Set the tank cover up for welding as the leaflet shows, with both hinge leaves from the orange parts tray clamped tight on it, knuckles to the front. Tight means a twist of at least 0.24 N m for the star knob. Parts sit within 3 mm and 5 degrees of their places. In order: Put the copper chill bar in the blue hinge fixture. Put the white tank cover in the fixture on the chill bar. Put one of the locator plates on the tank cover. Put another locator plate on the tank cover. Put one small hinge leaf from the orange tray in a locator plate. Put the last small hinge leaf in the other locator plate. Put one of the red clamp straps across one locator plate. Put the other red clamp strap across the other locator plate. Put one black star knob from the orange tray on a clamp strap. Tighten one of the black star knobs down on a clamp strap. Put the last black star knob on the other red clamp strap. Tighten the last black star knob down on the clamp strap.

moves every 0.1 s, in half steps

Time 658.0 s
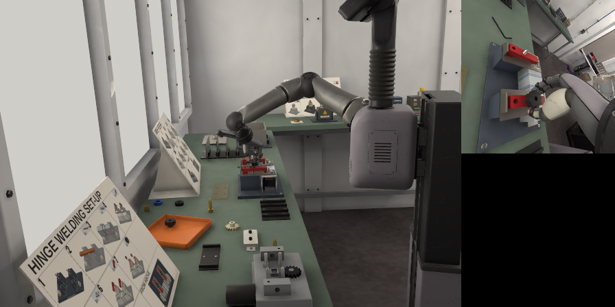C515 R516610632500600500569500572027t506520604i521559605m507560606r491536547e569539625

Rt502494500i499505500m501504500r500500501
Rt503492500i500509500m499507499r500499504
Rt503495501m499507499r500498506
Rt503498501i500502500m498503500r500498506
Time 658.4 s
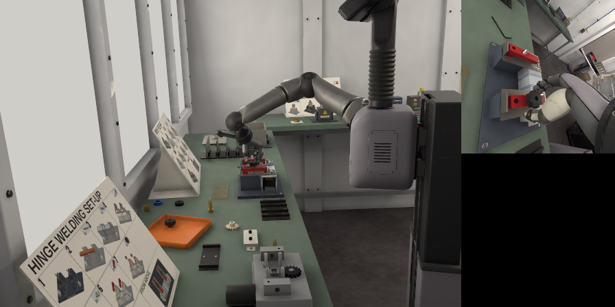C515 R516610632500600500570500572043t510512604i520568605m507567605r491535551e568539625

Rm498499500
R501494498t502501500r500499502
R501484498i500499500
R502472496503498504500r500500501e508478493
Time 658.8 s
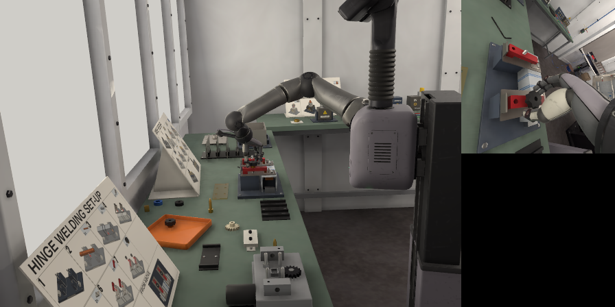C515 R516610632500600500570500572042t512512605i520567605m505566605r491534555e569539625

R502460496506494510500e517466493
R503456495512488516500
R505466496516482520500
R505480496521478525500
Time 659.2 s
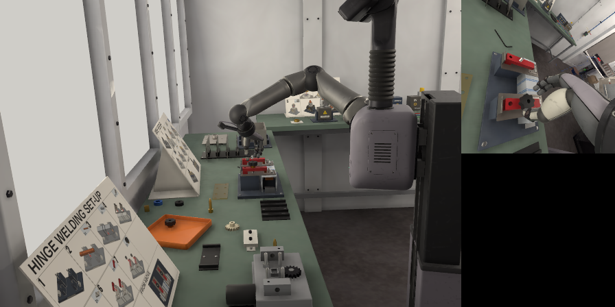C515 R516604632494600504566501575041t512513604i520567605m505566605r491534555e573533625

R505490496522478526500
R505492496522480526500
R505494496518484521500
R503496495516486517500
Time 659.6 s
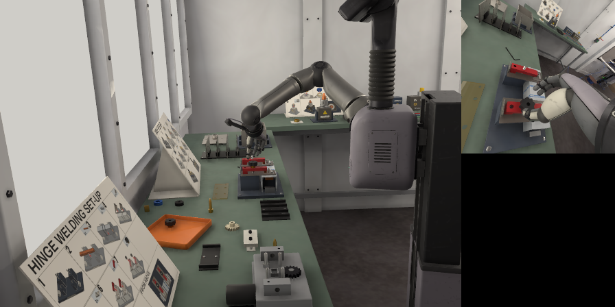C515 R516601632476596516555500584041t512513604i520567605m505566605r491534555e579530626

R502496496516488513500
R502496496512490511500
R502496496508494507500
hold
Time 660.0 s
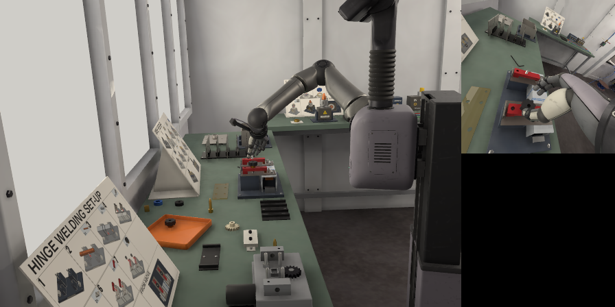C515 R516601632468592521550497587041t512513604i520567605m505566605r491534555e581529626

hold
hold
B500499502
B501494513
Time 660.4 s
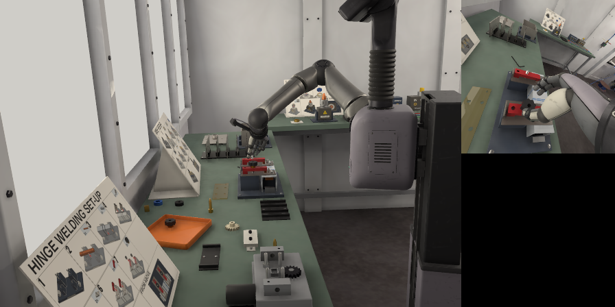C515 R516601632468592522549497587041t512513604i520567605m505566605r491534555e581529627

B502486530
B503478546
B504473557
B505472560
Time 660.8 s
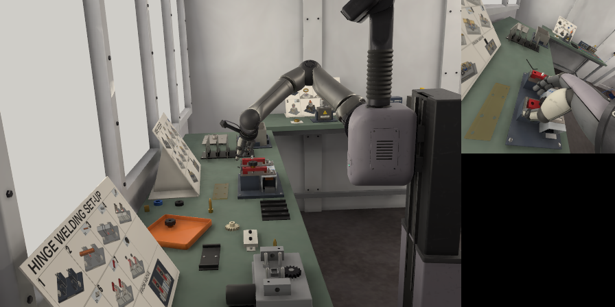C515 R503601627465592516535497593041t512513604i520567605m505566605r491534555e569529630

B505474556
B504479545
B502487530
hold
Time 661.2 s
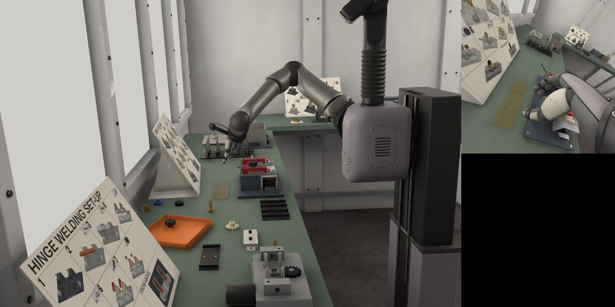C515 R492601621463592512524497597041t512513604i520567605m505566605r491534555e556529633

hold
hold
hold
hold
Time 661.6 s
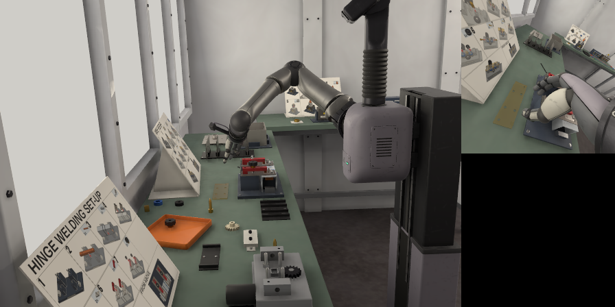C515 R493601621463592512524497597041t512513604i520567605m505566605r491534555e556529633

hold
hold
R500498496t500499500m500501500
R492498485501494498500
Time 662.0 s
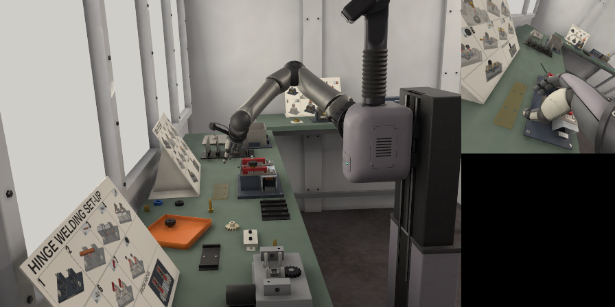C515 R493601621463592512524497597041t512513604i520567605m505566605r491534555e556529633

R481498472504488497500
R464498449506476497500
R450498428509466496500
R445498420509458496500
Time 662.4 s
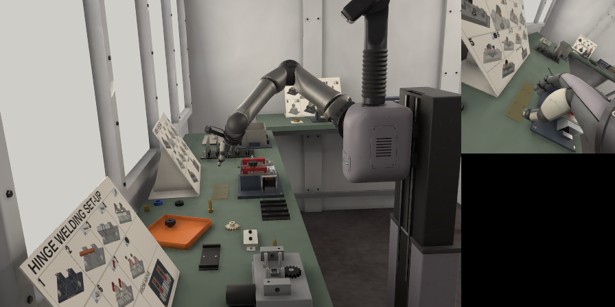C515 R486601612464593510509493599042t512512604i520567605m505567605r491534555e551528627

R449498422511454497500e465500459
R453498431510452499500
R455498435511452501500
R457498436511452501500
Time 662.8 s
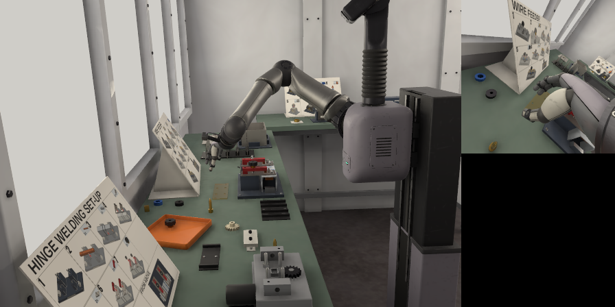C515 R477601600462593506481486597042t512512604i520567605m505567605r491534555e546527620

R457498436512454499500
R457498436512454499500
R458500439512454499500
R458498439513454498500
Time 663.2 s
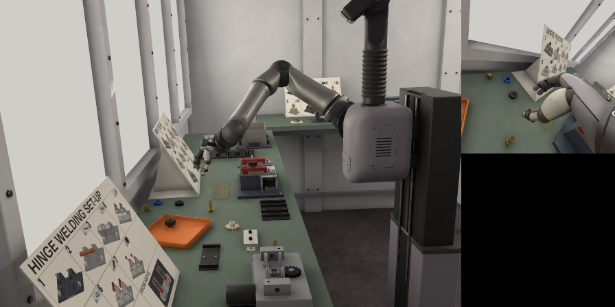C515 R469601589462593502455480587042t512512604i520567605m505567605r491534555e543527614

R458498439514454496500
R458498439513454493500e483510477
R458498439512454491500e484512480
R459500441513456489500e483512477
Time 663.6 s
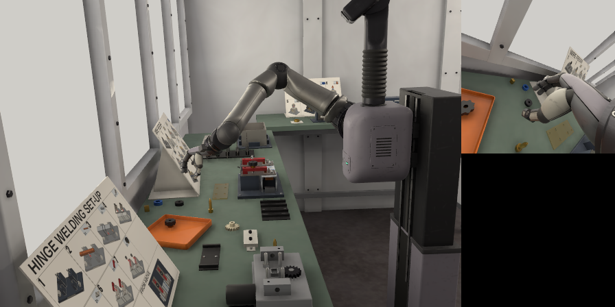C515 R462601578467594499432476569042t512512604i520567605m505567605r491534555e540528610

R458504443513456484500e480514473
R459514441512458482500e478520470
R459524441510460478500e474530468
R460538444509460475500
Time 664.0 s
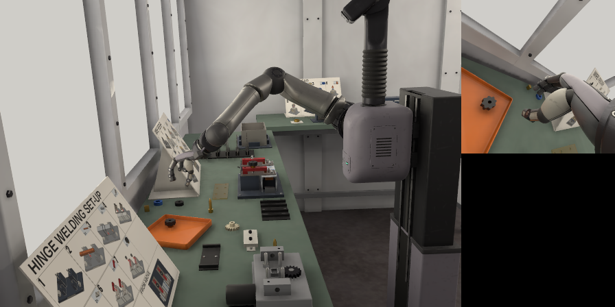C515 R455604568479598499414482548042t512512604i520567605m505567605r491534555e536532604

R460548444508462473500
R460558447506462472500
R461562450504466472500
R473560462502474479500
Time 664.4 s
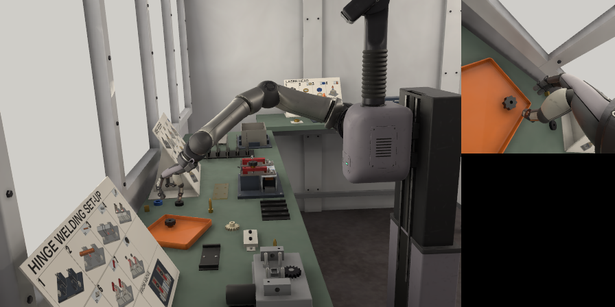C515 R448615559496600500404496527042t512512604i520567605m505567605r491534555e530542597

R486550476500484487500
R495530488
R500510496500498500500
hold
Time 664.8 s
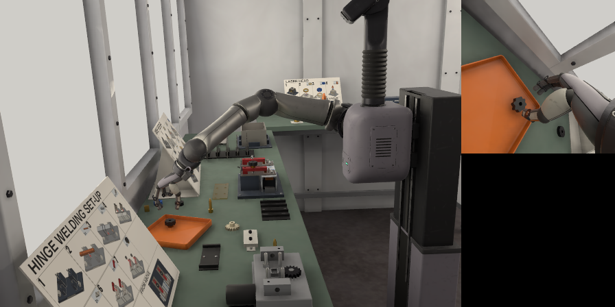C515 R447620557500600500403500523042t512512604i520567605m505567605r491534555e527548593

R503498499
hold
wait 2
R503510499
R502526501
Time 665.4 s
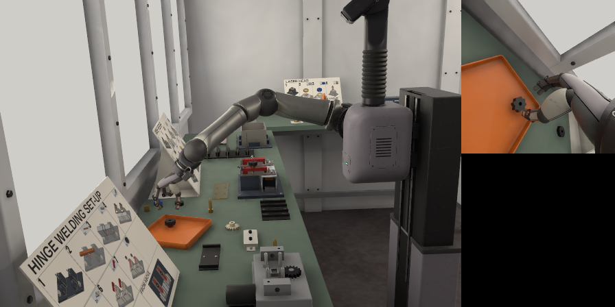C515 R447620557500600500403500523042t512512604i520567605m505567605r491534555e527548593

R502548501
R501560498e492538493
R503558499
R503544499
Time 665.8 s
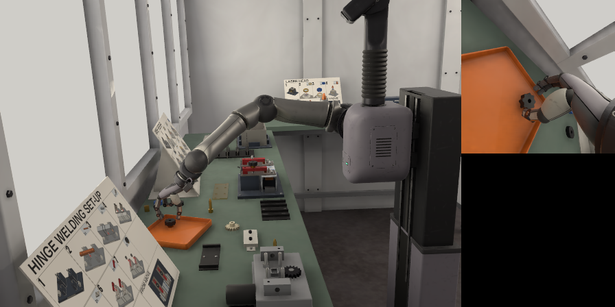C515 R447630557500600500403500523042t512512604i520567605m505567605r491534555e526554592

R503524499
hold
hold
hold
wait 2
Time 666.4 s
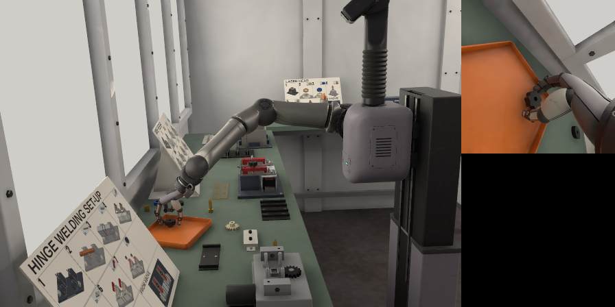C515 R447633558500600500403500523042t512512604i520567605m505567605r491534555e526556591

hold
Rt500505500i500495500m500495500
hold
Rt500505500i500495500m500495500
Rt500504500i500495500m500495500
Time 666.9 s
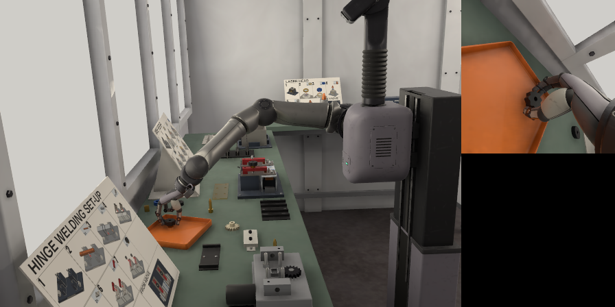C515 R447633558500600500403500523032t512517604i520561605m505562605r491534555e526556591

Rt500504500i500495500m500495500
Rt500504500i500495500m500495500
Rt501500500i500499500m500499500
Rt501514497i499493499m500494498r500500499
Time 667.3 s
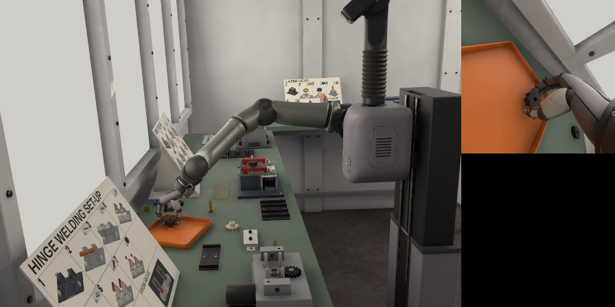C515 R447633558500600500403500523029t513517605i520559606m505559606r491534555e526556591

Rt503528491i498487496m500488495r500500497
Rt504537483i498482493m499483492
R501492498t504535484i498481493
R501480498t504535484i497479493m499482493r500500498
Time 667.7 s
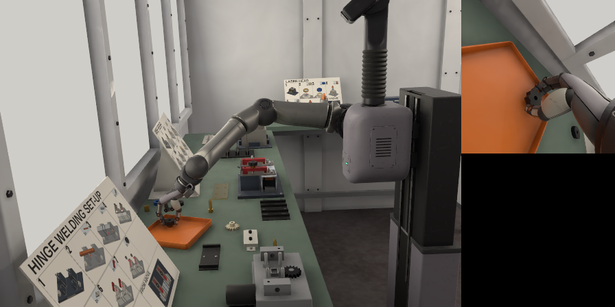C515 R447633557500600500403500523024t512521604i521558605m504557605r491534552e526556591

R503456499499498502500r500500498
R503430499499492506500r500500498
R504410500498486512500m501483492r500501498e517442536
R504398500498478520500e524436547
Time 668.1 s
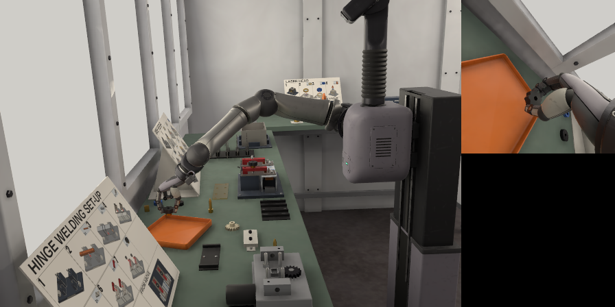C515 R447621558495600499402495517024t512521604i519558606m504557605r491535550e527549595

R507402499498474524500r500501498
R505410498498472524500
R505424498499476522500
R505436498499480518500i498479492r500501498
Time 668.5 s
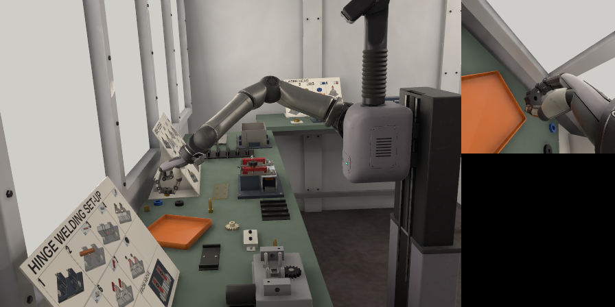C515 R447606558481598497402481502024t512521604i520558606m504557605r491535548e532539602

R504454497500486513500
R503472499501492507500
hold
hold
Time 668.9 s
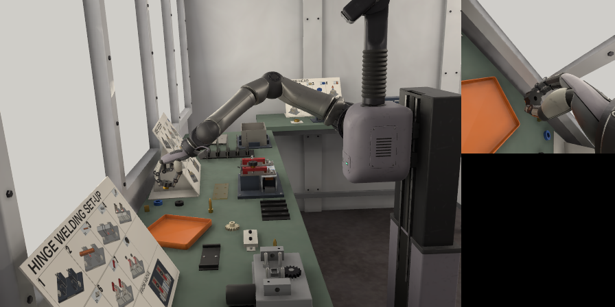C515 R447601558477597496403477497024t512521604i521558605m504557605r491536547e534536605

hold
hold
B497494500
B492482500
B487470499
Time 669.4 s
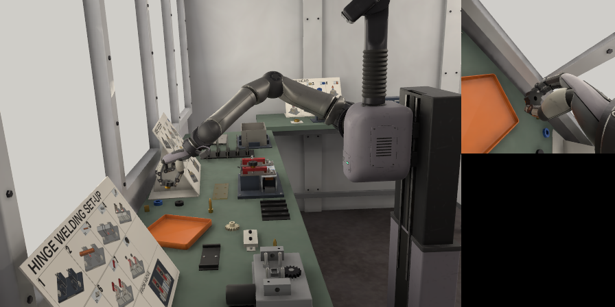C515 R449601561477597496403477497024t512521604i521558605m504557605r491536547e536536608

B482460499
B478452499
B476447498
B475445498
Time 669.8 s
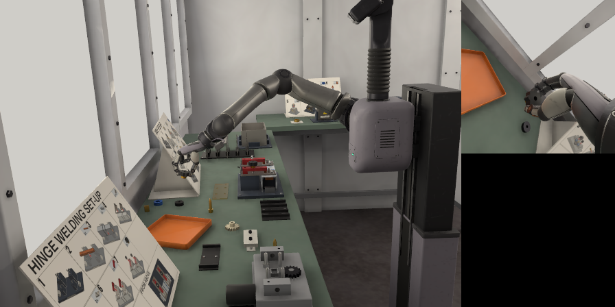C515 R458601582477597496403477498024t512521604i521558605m504557605r491536547e545535629

B476445499
B478449499
B481456498
B484466499
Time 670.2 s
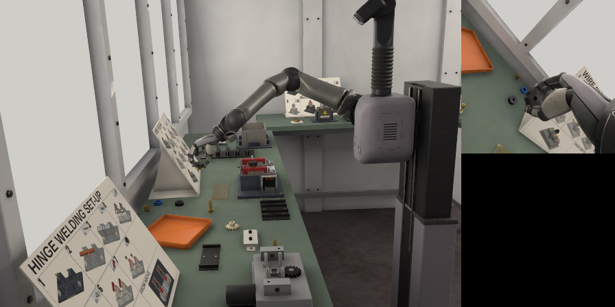C515 R468601605477597496403477498024t512521604i521558605m504557605r491536547e556536651

B489477500
B495489500
hold
hold
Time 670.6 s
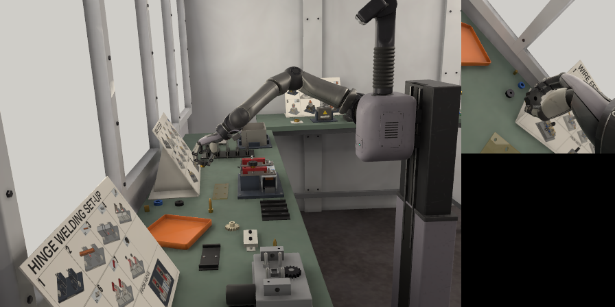C515 R471601611477597496403477498024t512521604i521558605m504557605r491536547e559536657

hold
hold
R510496510500492500500
R518498517502484501500
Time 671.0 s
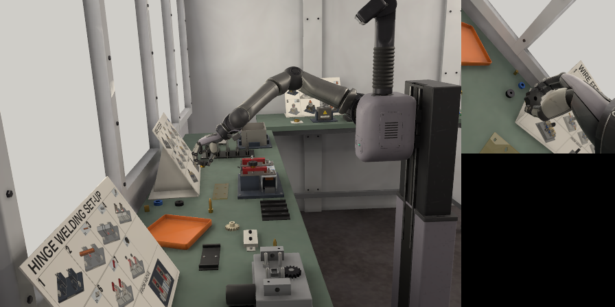C515 R472601612477597496403477496024t512521604i521558605m504557605r491536547e559535658

R531498531504472502500
R541498542504464502500
R545496547505456503500
R545498547505454503500
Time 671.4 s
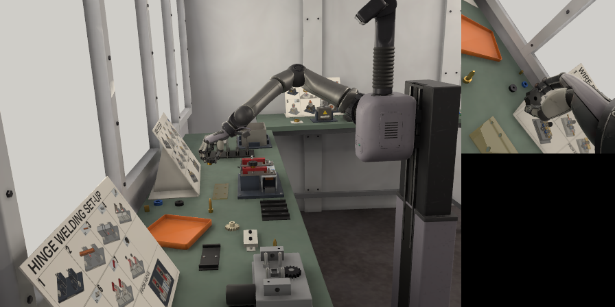C515 R478601619477597493407476474024t512521604i521558605m504557605r491536547e564534668

R540498540506454501500
R535498537508456502500e532500547
R532496533508456502500t505535484i496478492m500484493e528534565
R530498532510456503500e528568583
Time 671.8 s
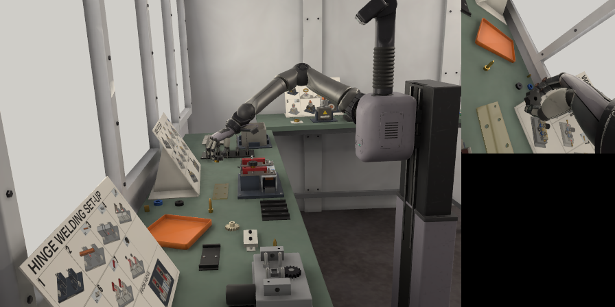C515 R484601626478597491417477449024t512521604i520558605m504557605r491536547e570534677

R530498532511454501500
R532496533511452501500
R530496532511452501500
R531496531511452501500
